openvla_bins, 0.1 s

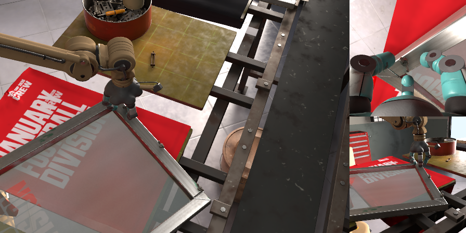R -152 -32 1180, -6 58 81, -49 69 -53, 44, tips 0 -32 120, 28 16 119, -28 16 119. Camera 1001, 6 -58 -81

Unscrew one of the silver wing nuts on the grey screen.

128 127 128 128 129 129 59 128 131 128 126 126 128 130 126 128
